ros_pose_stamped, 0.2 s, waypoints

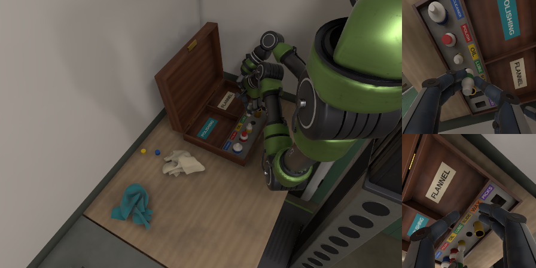R 410 -301 119, -1 0 -100, -77 -64 0, 34, tips 0 -26 145, 12 25 146, -12 25 147. L 355 -175 135, -2 1 -100, 89 -45 -2, 11, tips 0 15 145, 12 -12 146, -12 -13 147. Base. Camera 114 593 983, 33 -52 -79, -87 -49 -3
right_pose: {position: {x: 0.4105, y: -0.3007, z: 0.1193}, orientation: {x: 0.906, y: -0.424, z: -0.003, w: 0.001}}
right_gripper: {position: 0.0342}
right_thumb: {thumb_x: 0.0000, thumb_y: -0.0262, thumb_z: 0.1450}
right_index: {index_x: 0.0115, index_y: 0.0254, index_z: 0.1465}
right_middle: {middle_x: -0.0115, middle_y: 0.0249, middle_z: 0.1467}
left_pose: {position: {x: 0.3551, y: -0.1746, z: 0.1349}, orientation: {x: -0.852, y: -0.524, z: 0.006, w: 0.008}}
left_gripper: {position: 0.0108}
left_thumb: {thumb_x: 0.0000, thumb_y: 0.0151, thumb_z: 0.1449}
left_index: {index_x: 0.0115, index_y: -0.0121, index_z: 0.1464}
left_middle: {middle_x: -0.0115, middle_y: -0.0133, middle_z: 0.1466}
base: {forward: 0.0000, left: 0.0000, turn_left: 0.000}

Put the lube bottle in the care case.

right_pose: {position: {x: 0.4106, y: -0.3005, z: 0.1194}, orientation: {x: 0.906, y: -0.424, z: -0.003, w: 0.002}}
right_gripper: {position: 0.0345}
right_thumb: {thumb_x: 0.0000, thumb_y: -0.0254, thumb_z: 0.1451}
right_index: {index_x: 0.0115, index_y: 0.0255, index_z: 0.1464}
right_middle: {middle_x: -0.0115, middle_y: 0.0252, middle_z: 0.1468}
left_pose: {position: {x: 0.3414, y: -0.1902, z: 0.1075}, orientation: {x: -0.856, y: -0.516, z: 0.008, w: 0.007}}
left_gripper: {position: 0.0000}
left_thumb: {thumb_x: 0.0000, thumb_y: 0.0042, thumb_z: 0.1410}
left_index: {index_x: 0.0115, index_y: -0.0024, index_z: 0.1427}
left_middle: {middle_x: -0.0115, middle_y: -0.0025, middle_z: 0.1426}
